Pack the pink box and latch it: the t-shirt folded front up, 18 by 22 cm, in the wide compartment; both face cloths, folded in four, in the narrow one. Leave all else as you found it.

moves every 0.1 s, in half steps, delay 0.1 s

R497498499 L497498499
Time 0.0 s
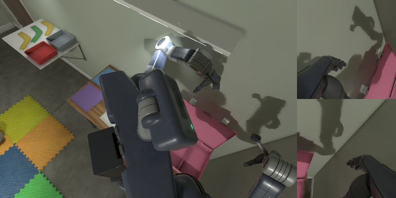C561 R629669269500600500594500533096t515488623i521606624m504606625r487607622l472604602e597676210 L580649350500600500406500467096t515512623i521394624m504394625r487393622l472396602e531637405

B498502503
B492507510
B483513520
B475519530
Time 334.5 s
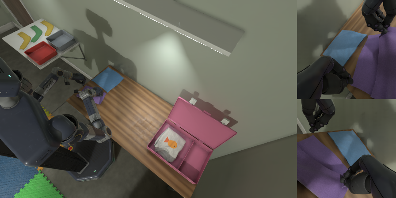C561 R407778411500600500520500598000t513550622i521547624m505556627r487547621l473549610e438746318 L371778441500600499412499453000t514444619i522454624m503451625r488449621l473447609e303746370

R510522511 L510522511t504489494
R506516504 L506514506m502506497
R504510501 L504508501t505490495
R502504499 L502504499t505489494
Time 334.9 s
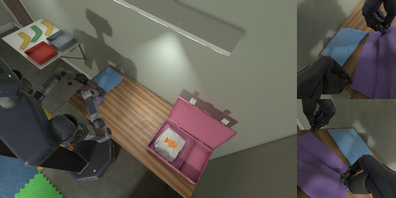C561 R409783414500600500520500598000t513550622i521547624m505556627r487547621l473549610e438746318 L373782443500600500412500453000t513444619i520453624m503450625r488449621l473447609e304746372

Lt505488493i499511494
hold
Lt505485492i500513494m502508496
Lt507481489i501515492m502510494
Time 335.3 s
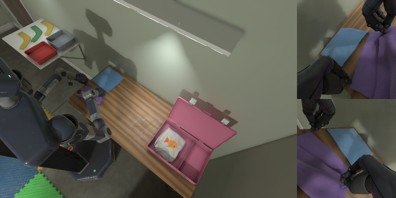C561 R409783414500600500520500598000t513550622i521547624m505556627r487547621l473549610e438746318 L373783443500600500412500453000t512443618i519453624m502449626r488449621l473447609e304747372

Lt506482489i500515493
R499498498500498500500 L501496496500498500500t504492495i500507496m501504496r499497501l499496500
R501498497500496500500 L500492494500494500500t503512503i500491501m501493500r500495500l500494500
R501498497500492500500 L498488488500490500500t502527506i500485503m501485502r500491500l498488500
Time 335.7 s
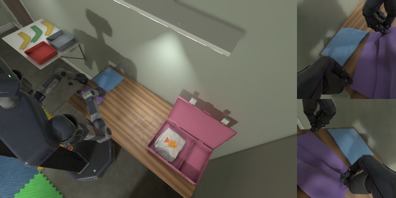C561 R409783414500600500519500598000t513550622i521547624m505556627r487547621l473549610e438746318 L373782443500600500412500452000t513443619i521454623m503450624r488448621l472445609e304747372

R499498498500488500500 L498484482500486500500t502528506i501482502m501486501r500488500l500490500
R499498498500482500500e515496499 L496480478500480500500i501483503m501490501l500491500
R501498497500478500500 L495480474500474500500i501482504m501489502
R501498497500476500500 L494488472500472500500t501527509m500490503
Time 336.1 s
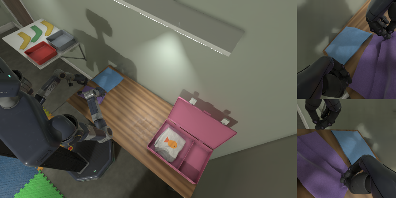C561 R409783414500600500508500600000t513550622i521547624m505556627r487547621l473549610e440746318 L373779440500600500420500441000t514445615i521453620m504445622r487436622l472434609e307748366

R499500498500476500500 L494496470501470502500r500499500
R499500498500478500500 L493504469501472502500
R499498498501480502500 L494510470500474500500
R501498497501482502500 L493512475499478498500i499492502
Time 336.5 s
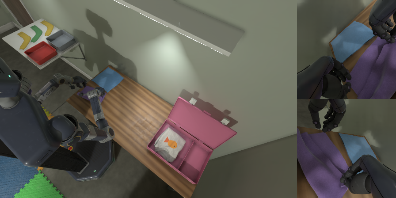C561 R409783414500600500491500600000t513550622i522547624m505556627r487547621l473549610e443745317 L371779434500600500434500425014t514465623i522438625m503436625r487434622l472432609e302746360

R501500497502486499500 L495510481500482500500
R499500498500490500500 L496510484500488500500
R499500498500494500500 L498506490500494500500
hold
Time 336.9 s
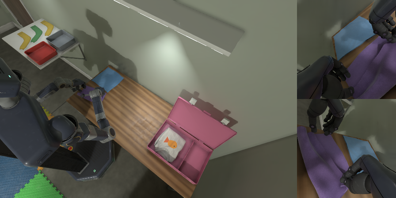C561 R409783414500600500481500598000t513550622i522547625m505556627r487547621l473549610e444744317 L370781430500600500444500417022t515472625i521434626m503435625r487434622l472432609e297744357

hold
L499498498500500500500
hold
L499500496
L499502496
L499506496
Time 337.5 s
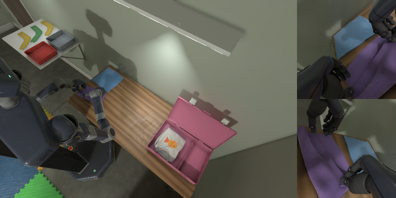C561 R409783414500600500481500598000t513550622i522547625m505556627r487547621l473549610e445744317 L370781430500600500444500417022t515472625i521434626m503435625r487434622l472432609e297743357

L497512492
L496516489
L496520489
L495520491
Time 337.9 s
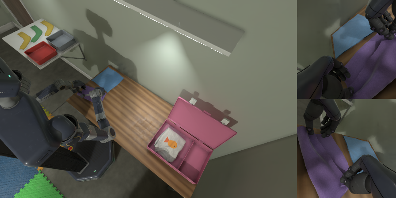C561 R409783414500600500481500598000t513550622i522547625m505556627r487547621l473549610e445744317 L370784429500600500444500417022t515472625i521434626m503435625r487434622l472432609e295742357

L497514492
L501506496
hold
L499500498
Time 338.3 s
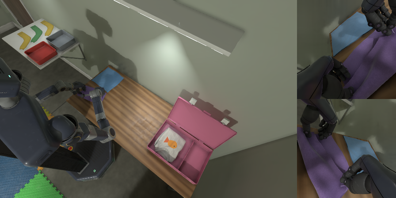C561 R409783414500600500481500598000t513550622i522547625m505556627r487547621l473549610e445744317 L369787427500600500444500417022t515472625i521434626m503435625r487434622l472432609e293741356

L499500498
hold
Lt500495500i500506500m501504500r500504500l500505500
Lt500494500m501505500r500505500l500506500
Li500507500m500505500r500505500l500506500
Lt500494500i500507500m500505500r500505500l500506500
Lt500495500i500507500m500505500r500505500l500506500
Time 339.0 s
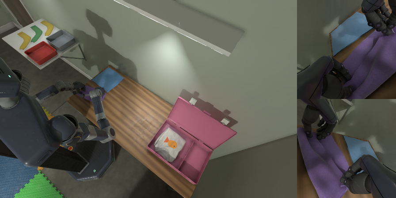C561 R409783414500600500481500598000t513550622i522547625m505556627r487547621l473549610e445744317 L369787427500600500444500417012t515467625i521440626m504439625r487439622l472438610e293741356

Lt500495500i500507499m500505500r500505500l501506500
Lt500494500i500508499m500505500r500505500l501506500
Lt500494500i500507499m500505500r500505500l500506500
Lt500492500m500505500r500505500l500506500
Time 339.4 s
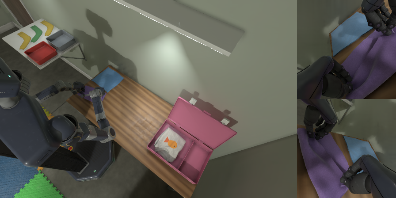C561 R409783414500600500481500598000t513550622i522547625m505556627r487547621l473549610e445744317 L369787427500600500444500417002t515463625i521447626m504445625r487444622l473445610e293741356

Lt500492499i500506498m500506500r500506500
Lt500496498i500503499m500506499r500506500
Lt501488497i500505499m500504499
Lt501483496i499506498m500504498
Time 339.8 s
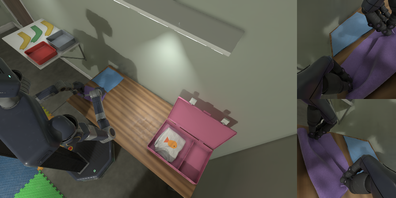C561 R409783414500600500481500598000t513550622i522547625m505556627r487547621l473549610e445744317 L369787427500600500444500417000t514462627i521451625m504449627r487451622l472451610e293742356

Lt502480494i499508497m500504497
Lt502481494
hold
Lm501505498
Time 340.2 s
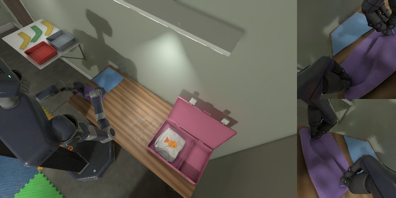C561 R409783414500600500481500598000t513550622i522547625m505556627r487547621l473549610e445744317 L369787427500600500444500417000t514456625i521452625m503449626r487453622l472451610e293742356

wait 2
L499498498
L500494500
L501486504500502500500
L503478503500506500500
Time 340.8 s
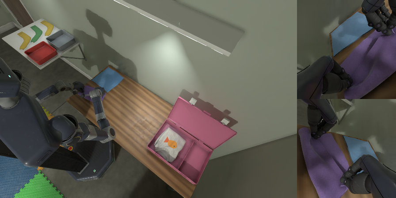C561 R409783414500600500481500598000t513550622i522547625m505556627r487547621l473549610e445744317 L369787428500600500444500417000t513455625i521452625m504452625r487453622l472451610e293742356

L503476503500506500500
L501478504500504500500
L501484504500504500500
L503488501
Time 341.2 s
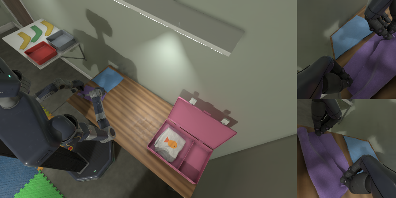C561 R409783414500600500481500598000t513550622i522547625m505556627r487547621l473549610e445744317 L369783429500600500441500419000t513454624i521452625m504452625r487453622l472451610e295743357

Lt502503500i500497500m500497500r500496500l500496500e498498505
hold
Lr500496500
Lt502499499i500498500m500499500
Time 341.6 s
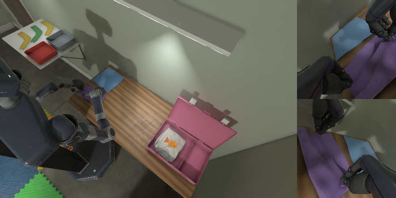C561 R409783414500600500481500598000t513550622i522547625m505556627r487547621l473549610e444744317 L370781429500600500440500420000t513457625i521452625m504451625r487451622l473448610e295742358

Lt502495499i500499500m500501500
Lt502494498
hold
Lt502497499i500497501
Li500498501
Lt502496499
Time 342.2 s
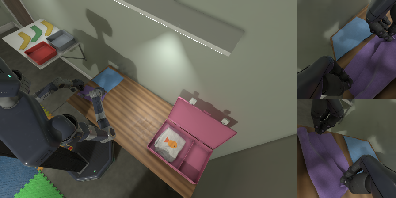C561 R409783414500600500481500598000t513550622i522547625m505556627r487547621l473549610e444744317 L370781429500600500440500420000t513458624i521453625m504450625r487449622l472447610e295742358

Lt503494498i500500499
Li500501499
Lt502494498i500502499
Lt502491497i500504499m500502499
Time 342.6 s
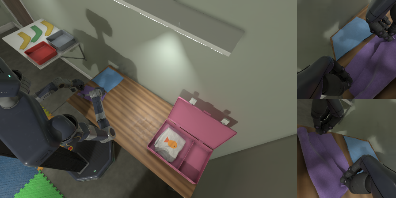C561 R409783414500600500481500598000t513550622i522547625m505556627r487547621l473549610e444744317 L370781429500600500440500420000t513456624i521451625m504450625r487449622l472447610e295742358

hold
Lt502493498i499503499
Lt502495499i499502499
Lm501501499
Lt502495498i500502499
Lt502495498
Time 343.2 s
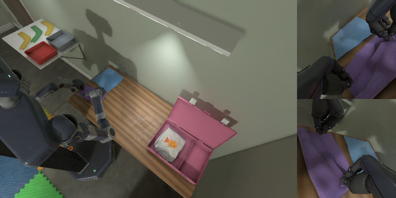C561 R409783414500600500481500598000t513550622i522547625m505556627r487547621l473549610e444744317 L370781429500600500440500420000t513455624i521450625m504450625r487449622l472447610e295742358

Lt502494498i500503499m500502499
Lt503492497i500504498m500503499
hold
Lt502493498i499504499
Lt502493498i499504499
Lt502494498
Lt502497499i500502499m500501499
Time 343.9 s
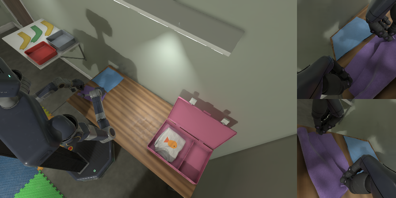C561 R409783414500600500481500598000t513550622i522547625m505556627r487547621l473549610e444744317 L370781429500600500440500420000t513455624i521451625m504450625r487449622l472447610e295742358

hold
Lt502495498i500502499m500502499
Lt502493498i500503499
Li499504499
hold
Lt502496499i499503499m500502499
Lt502498499i500502499m500501499
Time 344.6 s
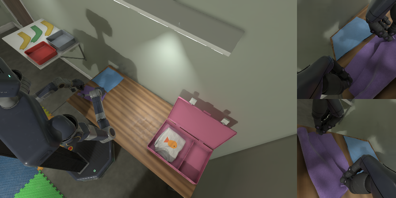C561 R409783414500600500481500598000t513550622i522547625m505556627r487547621l473549610e444744317 L370781429500600500440500420000t513454624i521450625m504449625r487449622l472447610e295742358

Lt502498499i500501499
Lm500501500
hold
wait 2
Lt502497499
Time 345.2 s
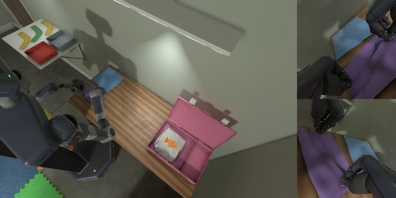C561 R409783414500600500481500598000t513550622i522547625m505556627r487547621l473549610e444744317 L370781429500600500440500420000t513457624i521453625m504450625r487449622l472447610e295742358

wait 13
L498502494502498499500
L498506490502496499500
L498510488500496500500
L496514489500494500500
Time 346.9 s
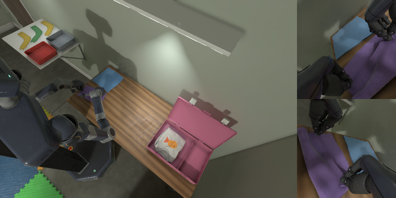C561 R409783414500600500481500598000t513550622i522547625m505556627r487547621l473549610e444744317 L370782428500600500442501419000t513457624i521453624m504450625r487449622l472447610e294742357

L496520489500494500500
L498518490
L497516492
L499512496t503487497i500506498m501504499r500504500l500503500
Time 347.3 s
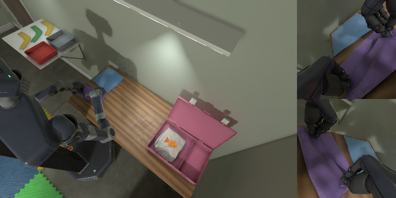C561 R409783414500600500481500598000t513550622i522547625m505556627r487547621l473549610e444744317 L369786426500600500444500417000t513457624i521453624m504450625r487449622l472447610e292741356

L499506496t503486497l500504500
hold
L499500498m500504498
hold
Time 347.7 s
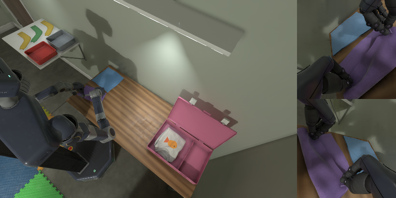C561 R409783414500600500481500598000t513550622i522547625m505556627r487547621l473549610e444744317 L369787426500600500444500417000t513454625i522453625m504450626r487453622l472451610e292740356

hold
R502498499 L500500500
R501498502 L501500502t503489496
R501498504 L502500506
R502496506 L503500508
R505496507500502500500 L506500511500502500500
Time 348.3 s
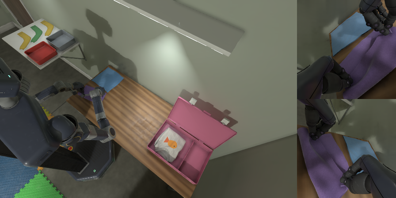C561 R409783414500600500481500598000t513550622i522547625m505556627r487547621l473549610e445744318 L369787427500600500444500417000t513454624i522453625m504451626r487453622l472451610e293741356

R505498509 L507500514
R504498511500502500500 L509500518500502500500
R504498511500504500500 L507500519
R504498511 L507500519500502500500
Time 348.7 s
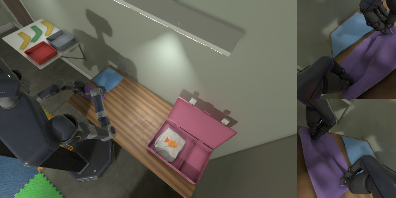C561 R410782417500600500482500598000t513550622i522547625m505556627r487547621l473549610e446743320 L370787430500600500443500418000t513453624i522453625m504451626r487453622l472451610e296743357

R504498511500502500500 L507500519500504500500
R504500511500502500500 L506500517
R504500511 L508498516502504499500
R504502511502502499500 L509498518502504499500e521510510
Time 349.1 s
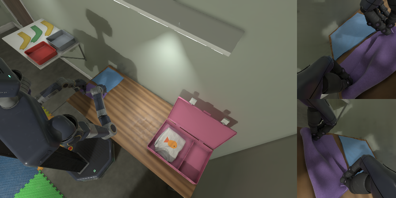C561 R411782420500600500484500599000t513550622i522547624m505556627r487547621l473549610e446741323 L372787435500600500441500419000t513453624i522453625m504451626r487453622l472451610e301746359

R503504509502504499500 L509500518
R503506509e506494511 L508500516500504500500
R503506509500502500500 L508500516
R503506508 L507500512500502500500
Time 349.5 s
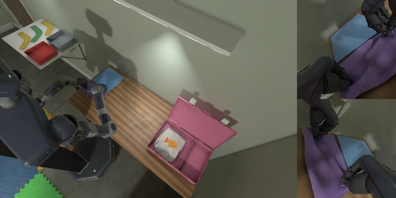C561 R412784422500600500486500599000t513550622i522547624m505556627r487547621l473549610e447740325 L374787439500600500439500421000t513453624i522453625m504451626r487453622l472451610e307748360

R501504504500502500500 L505500509500502500500
R501502502 L502500506
R501502502 L501500504
hold
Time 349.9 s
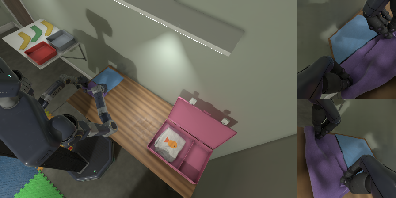C561 R412785424500600500487500599000t513550622i522547624m505556627r487547621l473549610e447740326 L375787441500600500438500422000t513453624i522453625m504451626r487453622l472451610e312750360

hold
hold
L500496500502502499500
L500494500
L501488502500504500500
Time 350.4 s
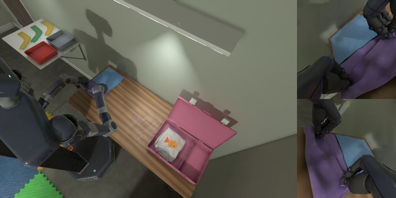C561 R412785424500600500487500599000t513550622i522547624m505556627r487547621l473549610e447740327 L375787442500600500437500422000t513453624i522453625m504451626r487453622l472451610e313750360

L503482503500508500500
L513484508500514500500
L520492514500518500500
L525498516500518500500
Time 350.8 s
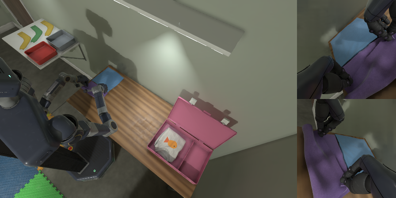C561 R412785424500600500487500599000t513550622i522547624m505556627r487547621l473549610e447740327 L376785443500600500434500425000t513453624i522453625m504451626r487453622l472451610e319751360

L527502516500516500500
L525504516500514500500t502503500i499497501m500499500r500496500l500496500e605488507
R499498498 L519508517501514502500
L512512510503510501500
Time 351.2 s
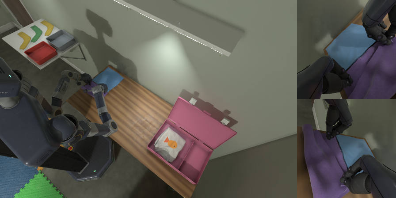C561 R412785424500600500487500599000t513550622i522547624m505556627r487547621l473549610e447740327 L382785447501600499424500435000t513454624i522452625m504450626r487452622l472450610e345751359

L506514506502506499500t502500499i500500499m500500499
L503512501t502497499i500502499m500501499
L500506500t502495499i500503499
Lt502487497i499509497m501505499r500504500l500504500
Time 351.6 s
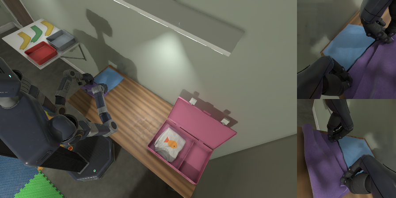C561 R412785424500600500487500599000t513550622i522547624m505556627r487547621l473549610e447740327 L384788449500600500421500439000t514456624i521450625m504450625r487449622l472447610e350750361

L499500498
hold
Lm500504498
hold
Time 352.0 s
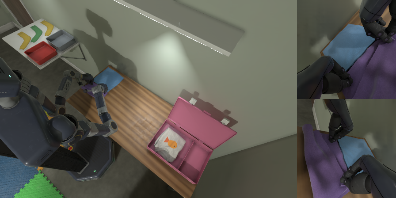C561 R412785424500600500487500599000t513550622i522547624m505556627r487547621l473549610e447740327 L384788449500600500421500439000t513453624i522451625m504451626r487453622l472451610e349750361

R499496496
R498490494500502500500
R495482491 L496500495
R492476490500502500500 L495500493
R489470483500504500500 L492500490
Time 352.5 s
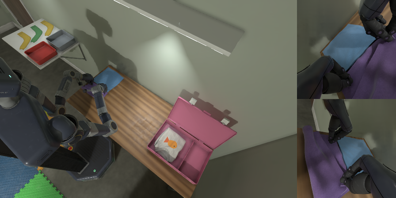C561 R412783423500600500488500599000t513550622i522547624m505556627r487547621l473549610e447740326 L384788449500600500421500439000t513453624i522452625m504451626r487453622l472451610e349750361

R487464477500506500500 L491500488
R484462474500506500500 L491502486
R482462475500506500500 L491502486
R479466471500506500500 L491500486
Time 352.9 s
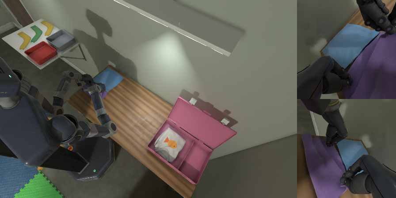C561 R410777420500600500491500600000t513550622i522547624m505556627r487547621l473549610e446741324 L383788447500600500421500439000t513453624i522451625m504451626r487453622l472451610e344751359

R478468470500506500500 L491500486
R477474466498506501500 L491500486
R474482463498506501500e492506490 L491500486
R472490459500508500500 L490502484
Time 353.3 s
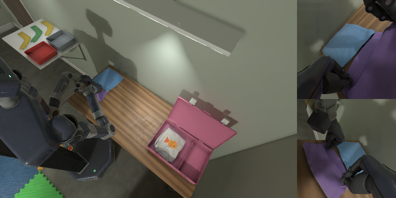C561 R405769413500600500497500600000t513550622i522547624m505556627r487547621l473549610e444743322 L381788444500600500421500439000t513453624i522451625m504451626r487453622l472451610e336752359

R472494459500508500500 L490500484
R472498459499508498500 L491500486e440496511
R472500459499508498500 L491500488
R472502457500508500500 L492500490
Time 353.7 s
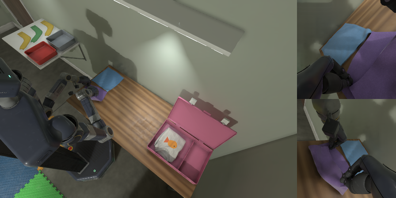C561 R399767404500600500503500600000t513550622i522547624m505556627r487547621l473549610e440746318 L379788442500600500421500439000t513453624i522451625m504451625r487453622l472451610e322751360

R474504458500508500500 L495500491
R475510460498508501500e476512470 L497500492
R476518462498506501500 L498500494
R478524463500506500500
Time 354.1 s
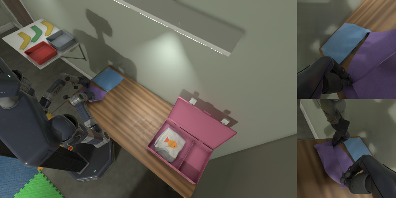C561 R393769395500600500509500600000t513550622i521547624m505556627r487547621l473549610e434749311 L378788440500600500421500439000t513453624i522451625m504451625r487453622l472451610e316750361

R479528467500508500500 L499500496
R481528471499508498500
R483526476500506500500
R484526478500504500500
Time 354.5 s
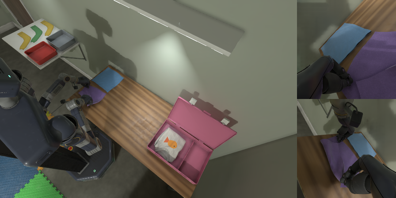C561 R389775389500600500515500599000t513550622i521547624m505556627r487547621l473549610e420752298 L377788440500600500421500439000t513452624i522451625m504451625r487453622l472451610e315750361

R485534476499504498500
R488534479501506497500
R491530482
R493522488500504500500
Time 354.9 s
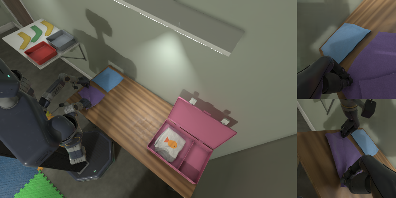C561 R385781384500600500519500598000t513550622i521547624m505556627r487547621l473549609e402749285 L377788440500600500421500439000t513453624i522451625m504451625r487453622l472451610e315750361

R497516492
R498508494
R499502496
hold
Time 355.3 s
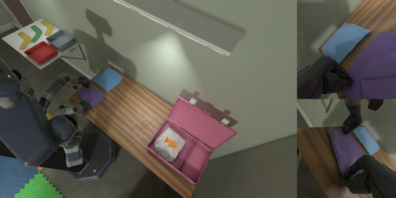C561 R384785382500600500520500598000t513550622i521546624m505556627r487547621l473549610e400748282 L377788440500600500421500439000t513453624i522451625m504452625r487453622l472451610e315750361

hold
Rt506523487i498487493m500489494r500501500l499501500
Rt504506496i499499499m499498497r500509501l500505500
Rt502484502i501517502m499509498r500516501l499516501
Rt503474503i501522501m499513499r499519500l499520500
Rt504473503m500513500r500514500l500517500
